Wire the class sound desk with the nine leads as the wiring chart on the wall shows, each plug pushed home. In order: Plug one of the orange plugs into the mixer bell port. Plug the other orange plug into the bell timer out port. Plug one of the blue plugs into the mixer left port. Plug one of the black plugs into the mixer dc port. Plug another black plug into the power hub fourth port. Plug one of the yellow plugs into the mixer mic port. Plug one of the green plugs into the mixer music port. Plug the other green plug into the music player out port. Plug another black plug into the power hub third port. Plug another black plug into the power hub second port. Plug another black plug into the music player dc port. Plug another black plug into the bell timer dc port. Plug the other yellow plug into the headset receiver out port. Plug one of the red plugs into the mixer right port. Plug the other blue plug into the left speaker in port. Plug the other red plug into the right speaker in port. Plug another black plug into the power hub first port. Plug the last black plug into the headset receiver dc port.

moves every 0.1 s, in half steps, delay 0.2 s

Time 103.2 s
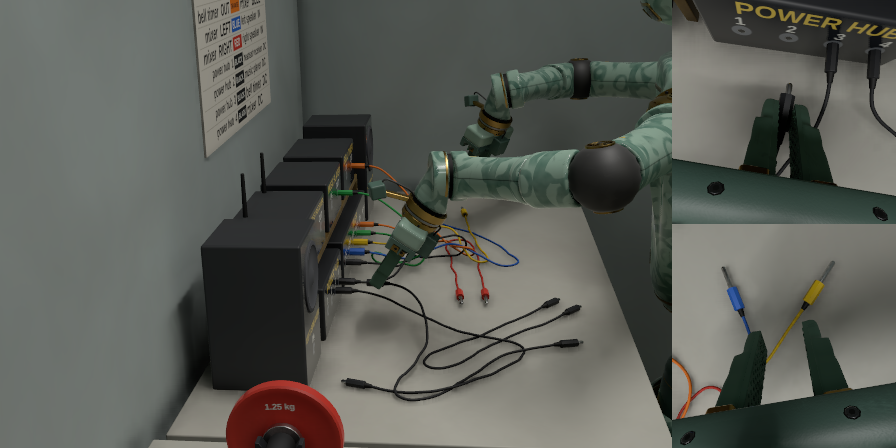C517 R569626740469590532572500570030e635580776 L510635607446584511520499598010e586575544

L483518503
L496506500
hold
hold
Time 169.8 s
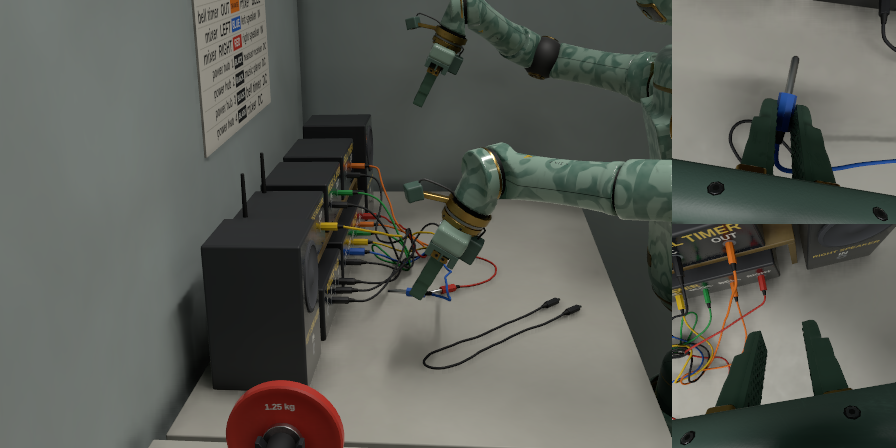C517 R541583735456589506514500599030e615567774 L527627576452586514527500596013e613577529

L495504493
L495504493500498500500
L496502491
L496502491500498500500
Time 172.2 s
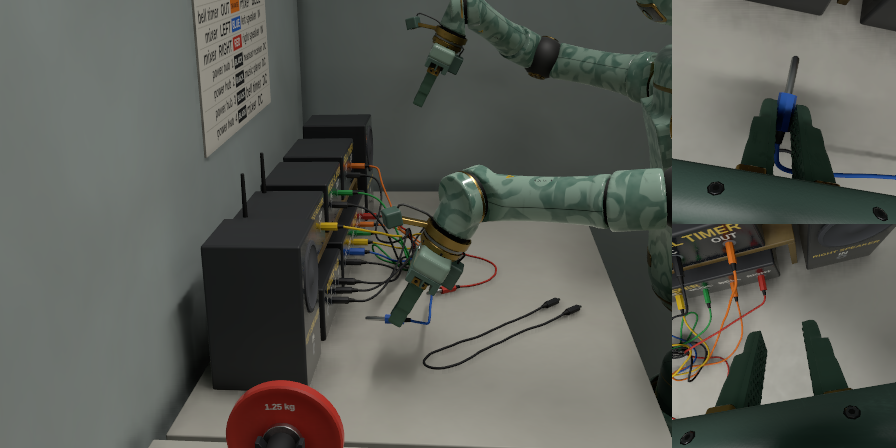C517 R541583735456589506514500599030e615567774 L518633566451587510519500598013e610579530

L493504492
L493504492
L494504495500498500500
L494504495
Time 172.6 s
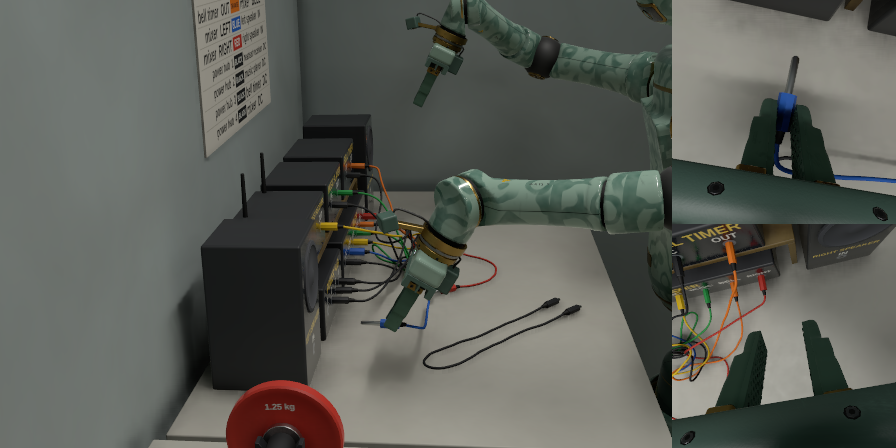C517 R541583735456589506514500599030e615567774 L516634565451587509518500598013e609579531

L492504494
L491504496
L491504496499498502500
L494504495
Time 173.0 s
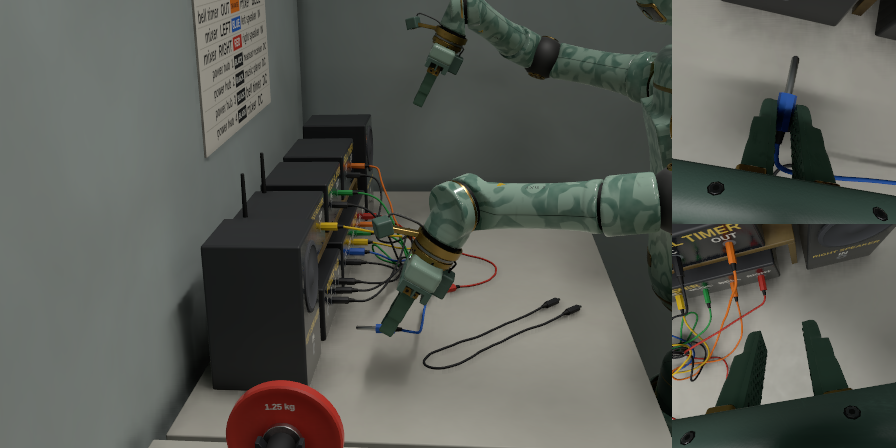C517 R541583735456589506514500599030e615567774 L514636563451587509517500599013e608580531

L494504495500498500500
L492502494
L491502496
L491504496
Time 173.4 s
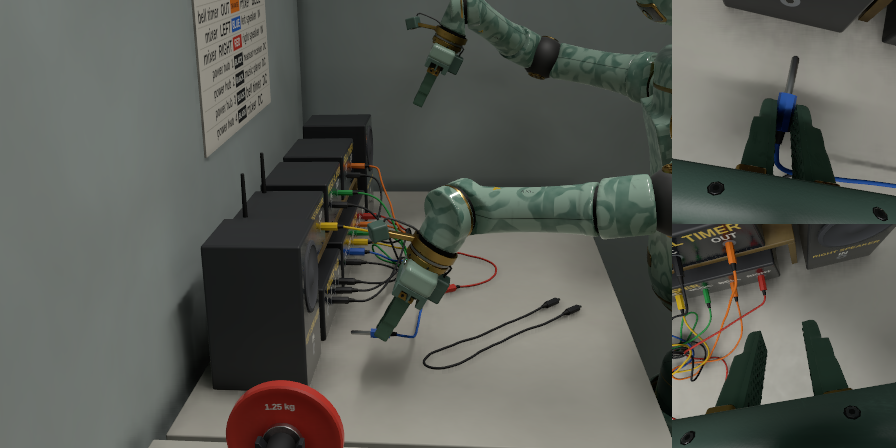C517 R541583735456589506514500599030e615567774 L512637562450586508516500599013e607581532

L491504496
L492504498500498500500
L492504498e491496504
L492504498
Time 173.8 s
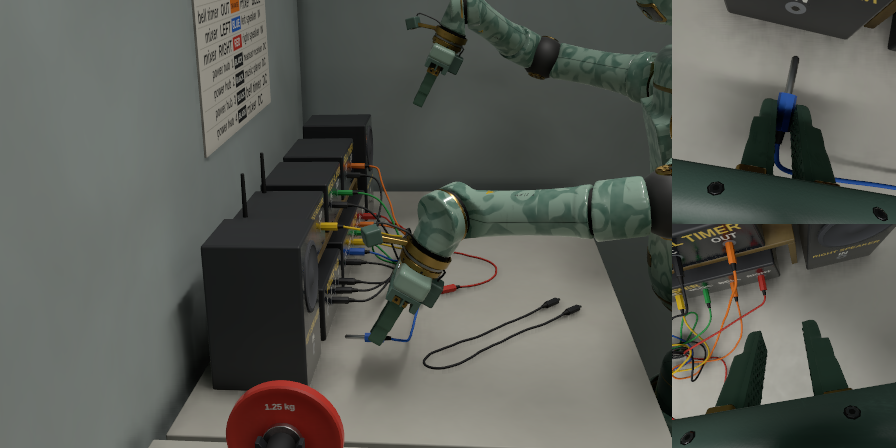C517 R541583735456589506514500599030e615567774 L510638561450587508516500599013e605581533

L492504498
L491504496
L491504496
L492504498499498502500
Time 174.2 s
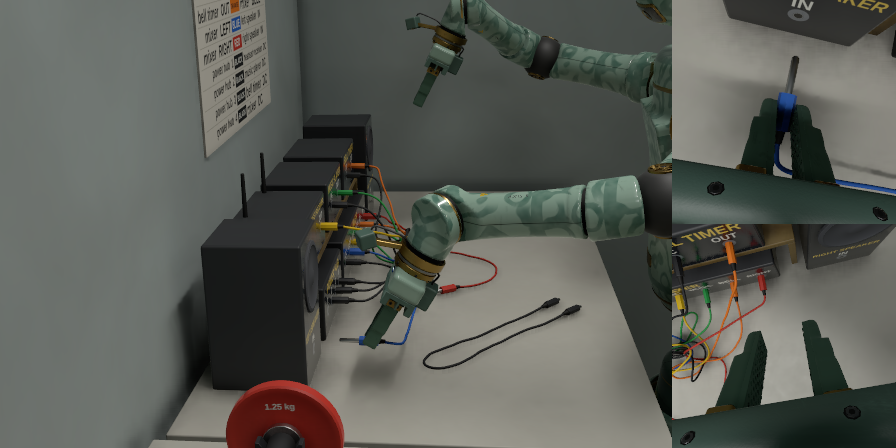C517 R541583735456589506514500599030e615567774 L508639561451587507515500599013e603581534

L491504500
L491504500500500500500
L491504500
L491502500
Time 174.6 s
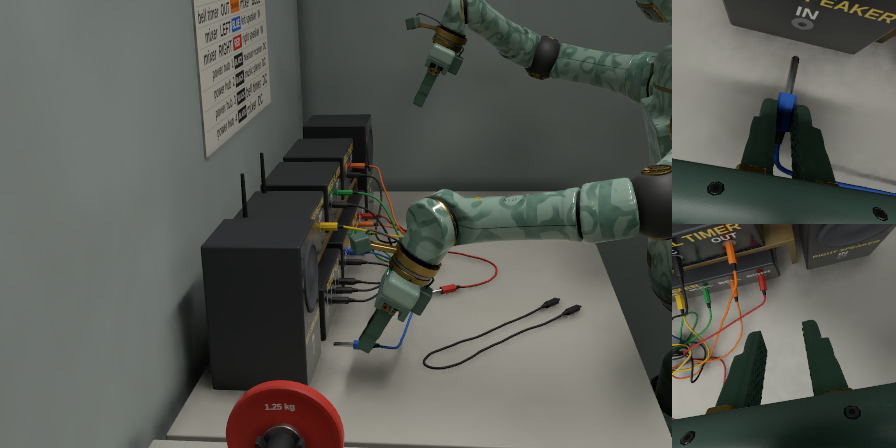C517 R541583735456589506514500599030e615567774 L506640560450586507514500599013e602582535

L493502501
L491504500
L491504500
L491502500
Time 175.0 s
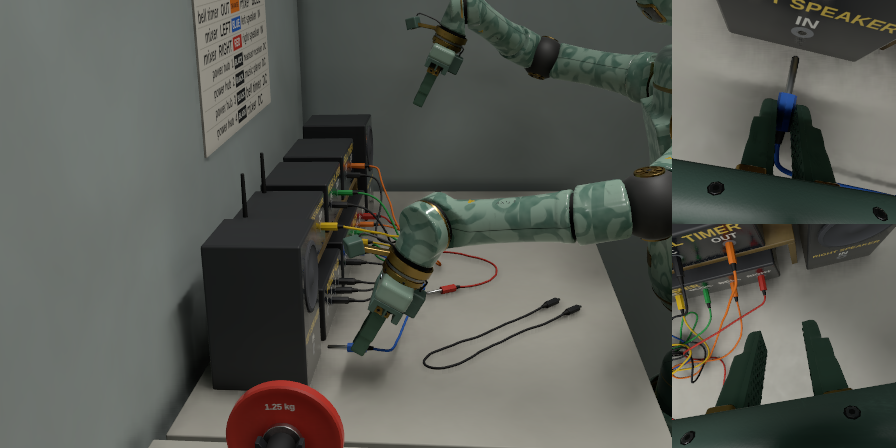C517 R541583735456589506514500599030e615567774 L504641561450586507514500599013e600583537

hold
hold
hold
hold
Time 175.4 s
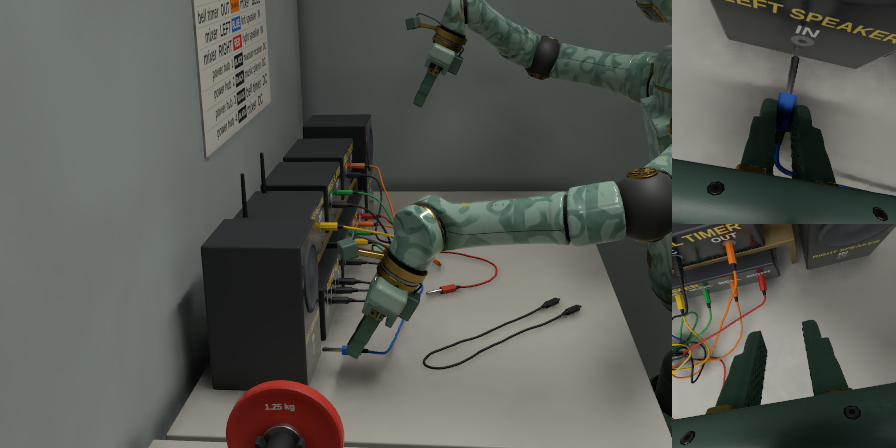C517 R541583735456589506514500599030e615567774 L502642561450586507514500599013e598583538

hold
L499500502
L496500504
L490498506
L489498504
L492498503
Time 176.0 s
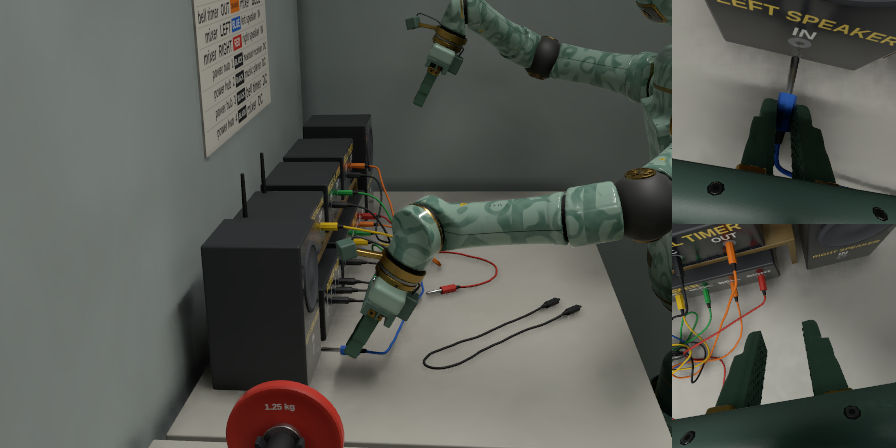C517 R541583735456589506514500599030e615567774 L501642561450586507514500599013e598584538

L490498502
L488498501
L490498502
L490500502
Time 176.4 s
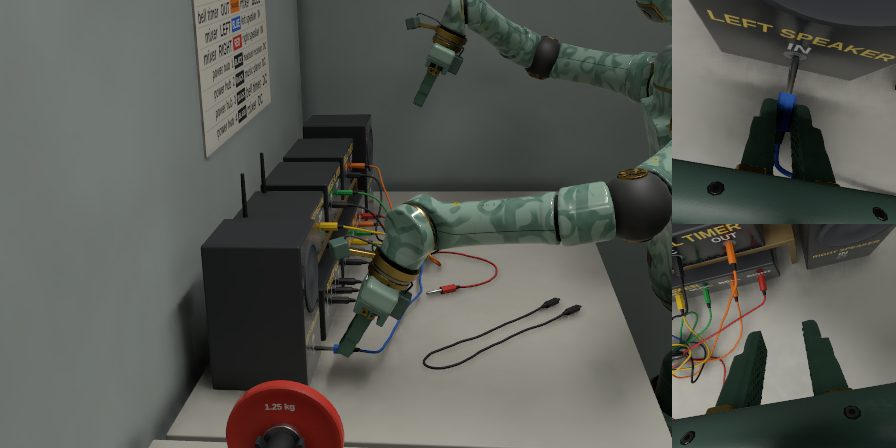C517 R541583735456589506514500599030e614567774 L498642562450586507514500599013e596584540

L490500502
L490500502
L490500502
L489500504
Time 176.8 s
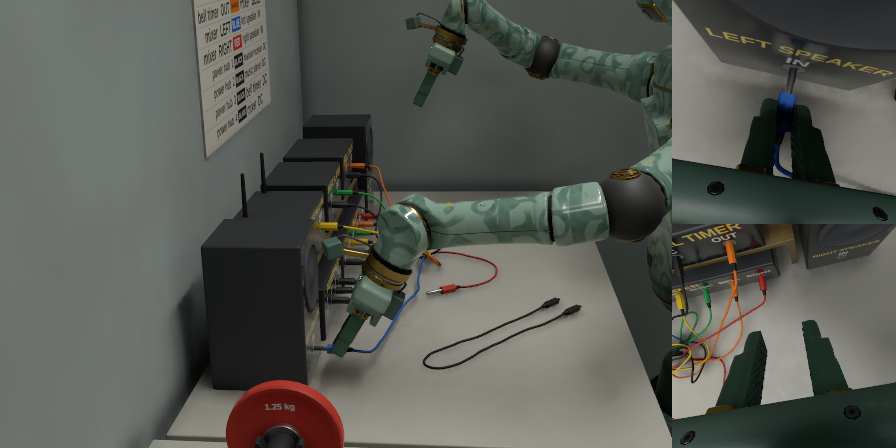C517 R541583735456589506514500599030e614567774 L496642562450586507514500599013e594584542

L487500503
L489500504
L487500503
L485500504
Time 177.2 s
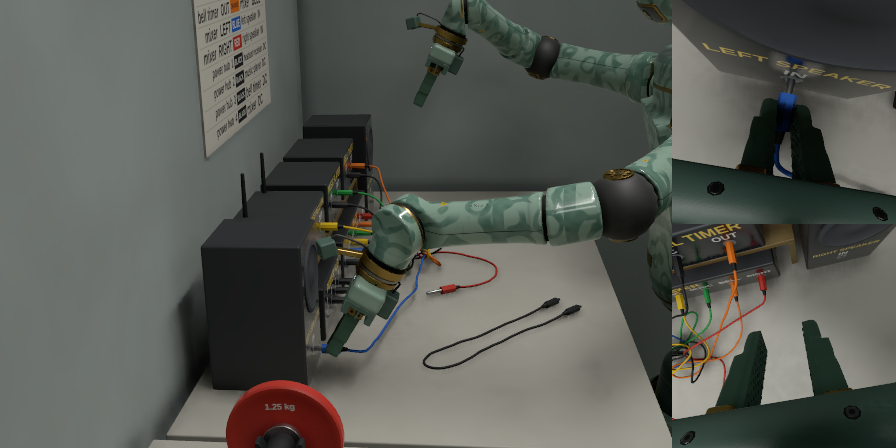C517 R541583735456589506514500599030e614567774 L494642562450587507514500599013e592585543

L483500503
L483500503
L483500503
L483500503
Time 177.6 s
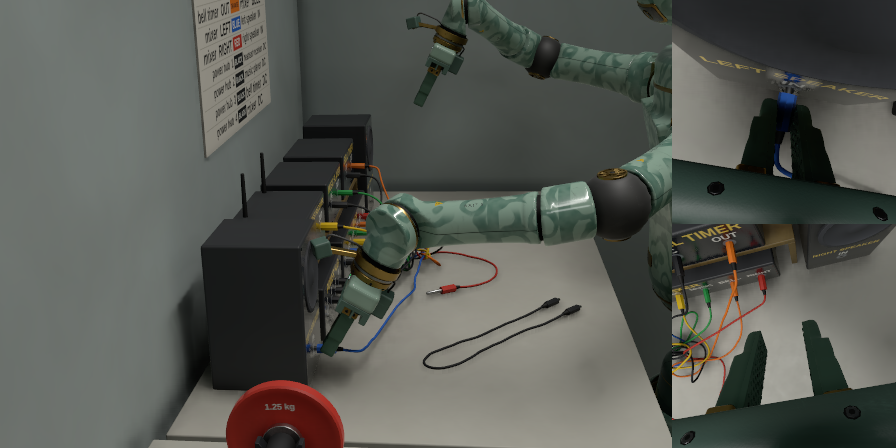C517 R541583735455589506514500599030e614567774 L492642563451587507514500599013e590585545

hold
hold
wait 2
R499512479500496500500 L495500502
R502524456500492500500 L500500500501500503517
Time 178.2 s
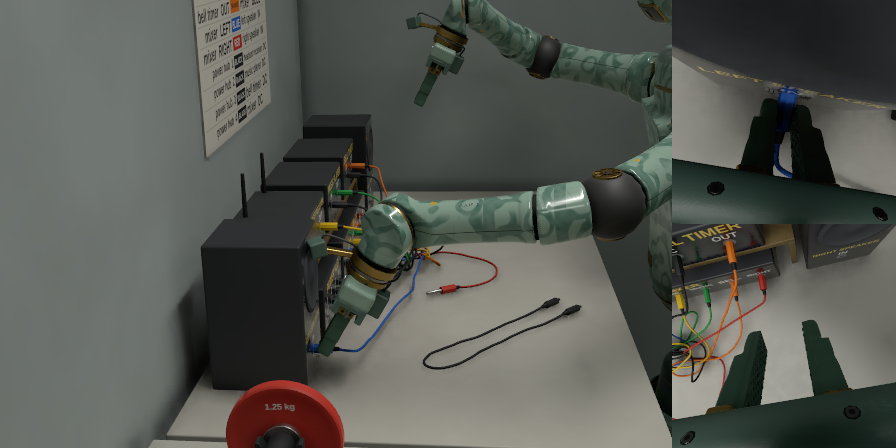C517 R542583735455589506514500599030e614567774 L491642563451587507514500599013e589586547

R504538433502488501500
R508546417501484503500 L503498499
R511550405499482502500 L514482498
R513554402499482502500e469538463 L528466498
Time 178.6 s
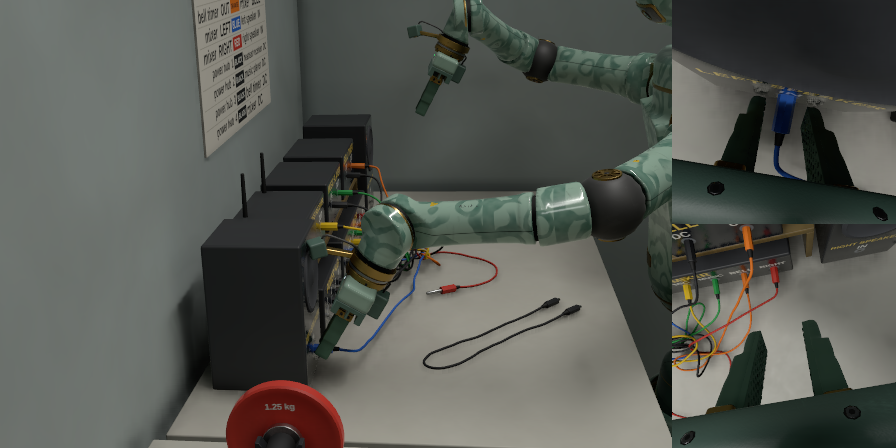C517 R542588726455589504508499600030e612569772 L491642563451587507514500599030e589586546

R512556399498482504500 L547454505
R510558398498482504500 L563446513499500497500
R510556400499482502500 L576450527500500496500
R510556398499482502500 L584456537501500494500
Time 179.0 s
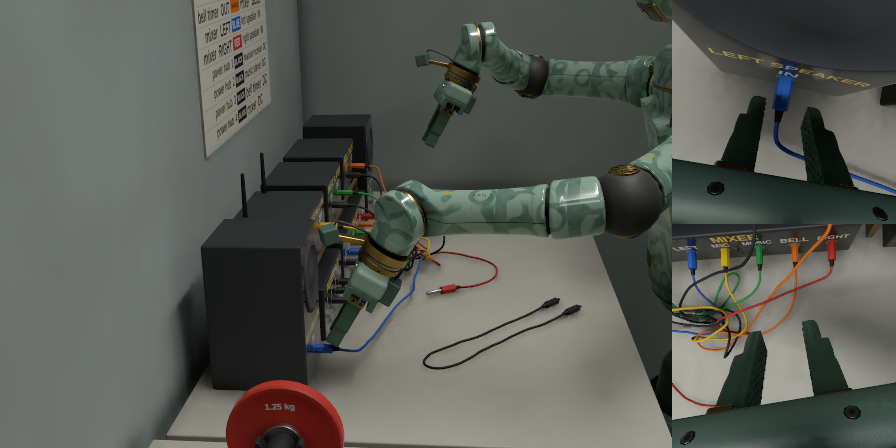C517 R544600704453588498495500600030e606577764 L497636563450586507514500599030e594582541

R511554401498482504500 L582466541500500491500
R511556401498480504500e478548436 L573474543500500491500
R511554401499480502500e482550433 L548490537499500493500
R510556400499482502500 L524504528
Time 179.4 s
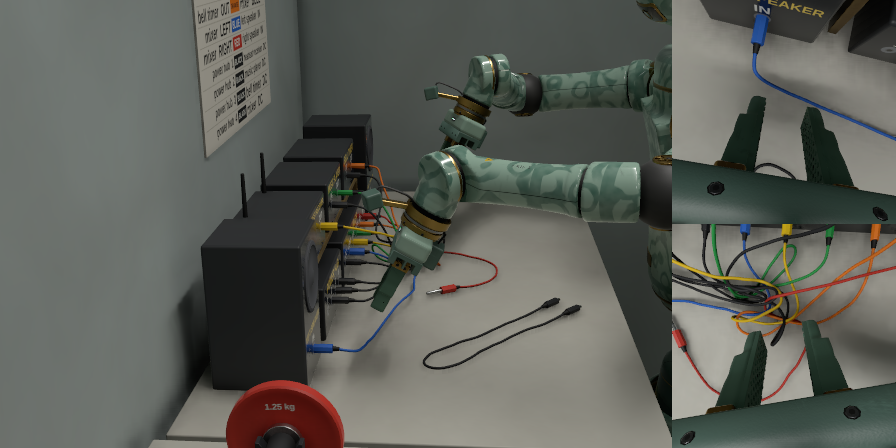C517 R546613682453588491481500598030e599585751 L514626570453588506514500599030e604578533

R508556403500482504500 L508506515
R508556403498482504500
R510558409498486504500
R509558419499490502500
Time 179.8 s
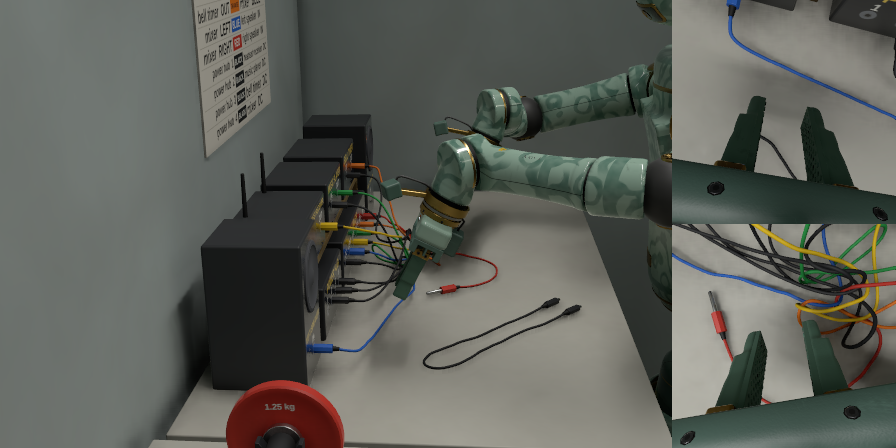C517 R548625660453587484467499595030e596595736 L520626576456589506514500599030e605578533

R506550438499492502500
R504540460
R504520484
R502506496
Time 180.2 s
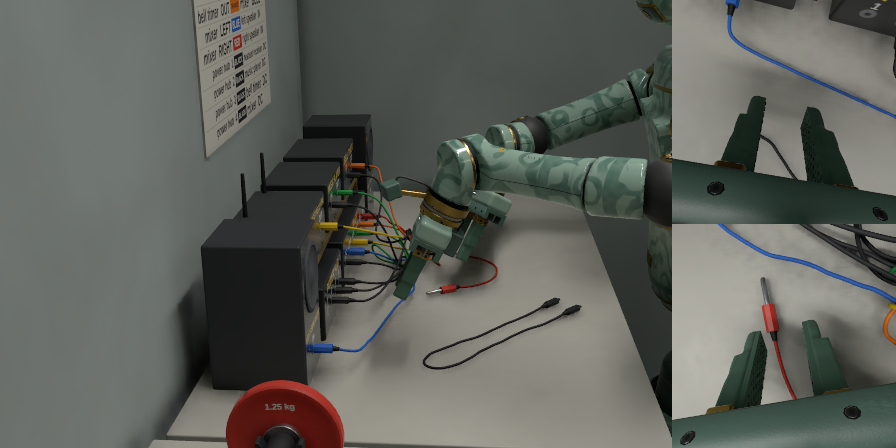C517 R550638643454586480459500591030e596602722 L521626576456590506514500599030e605578533

hold
hold
hold
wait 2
R499498502
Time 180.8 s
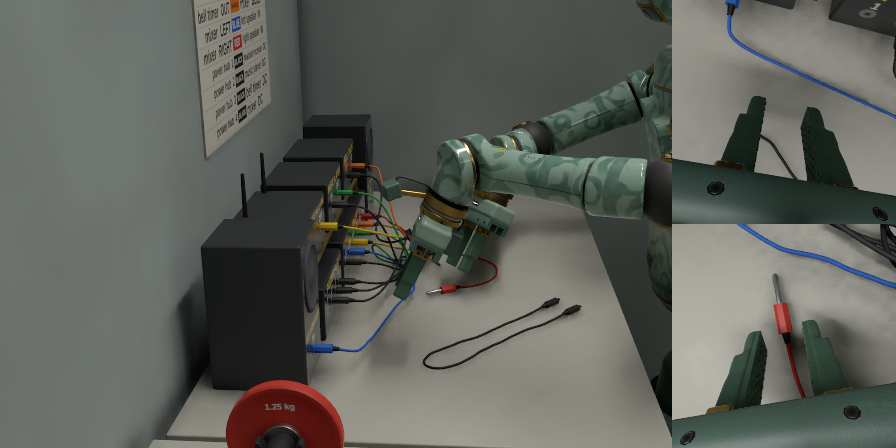C517 R550641640453586479459500591030e597604720 L521626576456590506514500599030e605578533

hold
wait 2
R497512496
R492524494
R489532490
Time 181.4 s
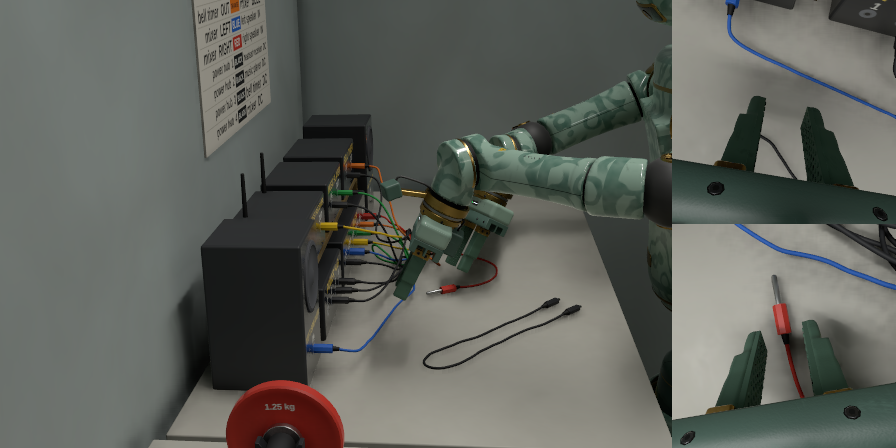C517 R550640640453586479459500591030e597603720 L521626576456590506514500599030e605578533

R488532492500502500500
R492528494
R494522495
R497510496
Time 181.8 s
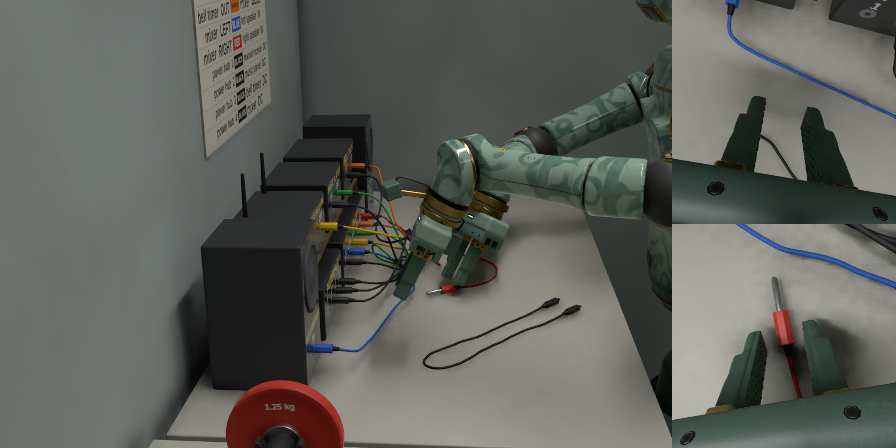C517 R547647639453586480460500592030e598606717 L521626576456590506514500599030e605578533

R500502500
hold
R500498500500500500470
hold
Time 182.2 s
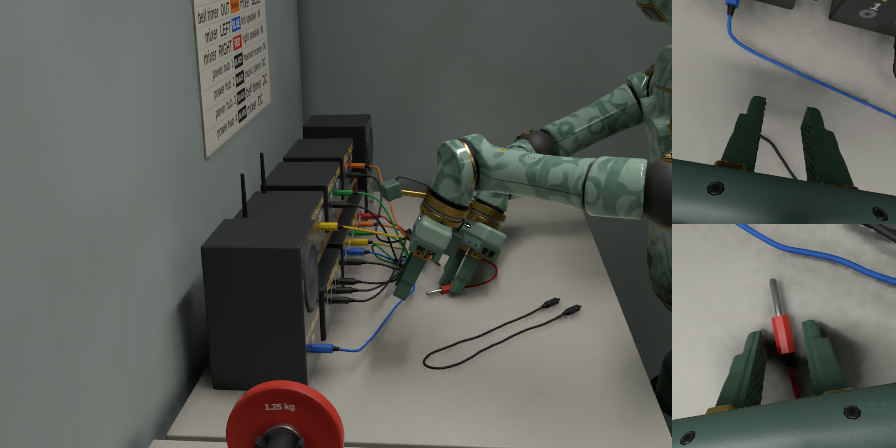C517 R546650638453586480460500592030e599607716 L521626576456590506514500599030e605578533

hold
hold
R505488503
R509468504
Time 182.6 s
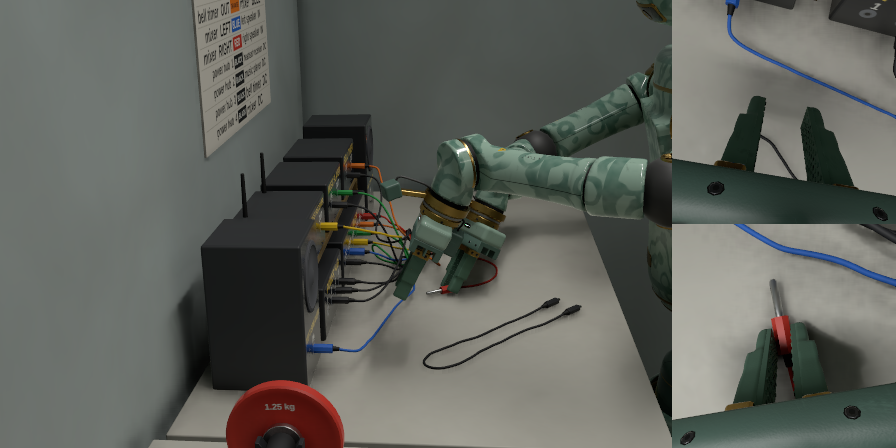C517 R546650638453586480460500592013e599607716 L521626576456590506514500599030e605578533

R516448517499502502500
R527432536500506500500
R535424555500510500500
R540426567501512498500
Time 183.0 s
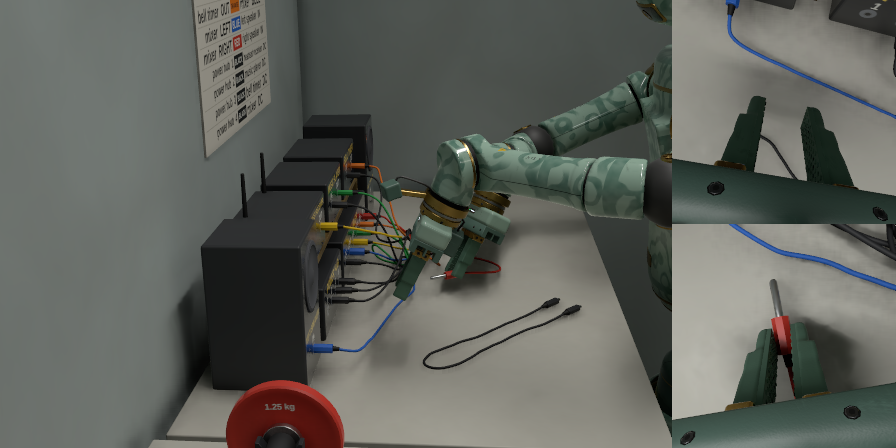C517 R549642641452586480461500592013e598605719 L521626576456590506514500599030e605578533

R541432574501514498500
R542434577503514499500
R536442585503514499500
R527454594501514498500
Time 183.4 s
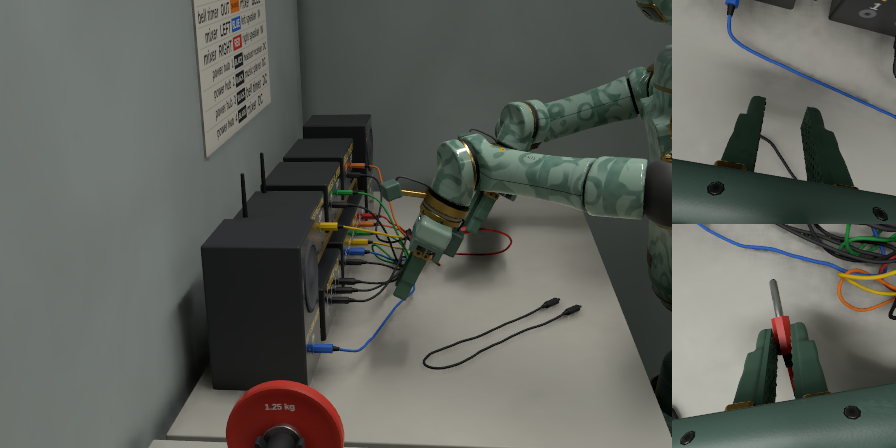C517 R558626655451585484469500595013e596598732 L521626576456590506514500599030e605578533

R514472603501514498500
R499490609501514498500
R490502611501514498500
R484508613501514498500
